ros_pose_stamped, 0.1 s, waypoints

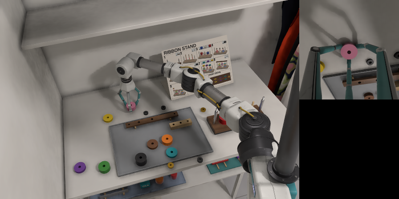R 635 -607 16, 0 0 -100, -94 35 0, 51, tips 0 -32 199, 28 16 199, -28 16 199. Base. Camera 317 457 1133, 13 -70 -70, -99 -12 -7
pose: {position: {x: 0.6350, y: -0.6066, z: 0.0159}, orientation: {x: 0.572, y: -0.820, z: 0.000, w: 0.001}}
gripper: {position: 0.0510}
thumb: {thumb_x: 0.0000, thumb_y: -0.0319, thumb_z: 0.1990}
index: {index_x: 0.0277, index_y: 0.0158, index_z: 0.1990}
middle: {middle_x: -0.0278, middle_y: 0.0156, middle_z: 0.1991}
base: {forward: 0.0000, left: 0.0000, turn_left: 0.000}

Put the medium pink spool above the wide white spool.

pose: {position: {x: 0.6230, y: -0.6013, z: 0.0303}, orientation: {x: 0.570, y: -0.822, z: 0.002, w: 0.000}}
gripper: {position: 0.0343}
thumb: {thumb_x: 0.0000, thumb_y: -0.0095, thumb_z: 0.1930}
index: {index_x: -0.0003, index_y: 0.0000, index_z: 0.1901}
middle: {middle_x: 0.0004, middle_y: -0.0001, middle_z: 0.1902}
base: {forward: 0.0000, left: 0.0000, turn_left: 0.001}
